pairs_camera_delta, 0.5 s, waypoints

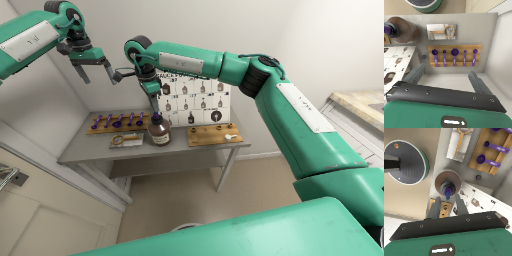R -160 -92 544, 0 69 72, -54 -61 58, 36. L -390 -200 545, 0 69 72, -100 -6 6, 110. Camera 547, 0 -69 -72

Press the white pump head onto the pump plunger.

R: position x=+69 y=-17 z=-15 rotation rx=+0.0 ry=+3.0 rz=+2.9 grip=+7 | L: position x=+0 y=+0 z=+0
